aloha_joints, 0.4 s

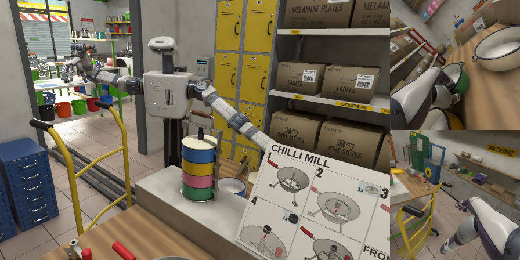R joints 71 106 -31 119 115 -70 31, 385 -384 420, 20 36 -91, 98 -4 20, 96, tips 15 -12 123, 21 106 124, 4 106 125, -13 107 122, -28 104 102. L joints 56 47 -20 25 0 -49 58, 584 804 31, 7 26 -96, -25 -93 -26, 0, tips 16 -38 124, 21 -53 126, 4 -50 124, -12 -51 122, -28 -61 109. Torso joints 668. Base. Camera 1531 521 638, -92 -21 -34, -23 97 2
[0.972, 0.822, -0.345, 0.437, -0.004, -0.862, 1.011, 0.00, 0.016, -0.038, 0.124, 0.021, -0.053, 0.126, 0.004, -0.050, 0.124, -0.012, -0.051, 0.122, -0.028, -0.061, 0.109, 1.247, 1.856, -0.534, 2.074, 2.001, -1.221, 0.541, 1.00, 0.015, -0.012, 0.123, 0.021, 0.106, 0.124, 0.004, 0.106, 0.125, -0.013, 0.107, 0.122, -0.028, 0.104, 0.102, 0.668, 0.000, 0.000, 0.000]

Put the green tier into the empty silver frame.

[0.961, 0.833, -0.339, 0.475, 0.003, -0.888, 1.006, 0.00, 0.017, -0.052, 0.119, 0.020, -0.042, 0.123, 0.004, -0.050, 0.124, -0.012, -0.048, 0.120, -0.028, -0.059, 0.109, 1.249, 1.858, -0.536, 2.074, 2.003, -1.220, 0.539, 1.00, 0.015, -0.012, 0.123, 0.021, 0.106, 0.124, 0.004, 0.106, 0.125, -0.013, 0.107, 0.122, -0.028, 0.104, 0.102, 0.668, 0.000, 0.000, 0.000]
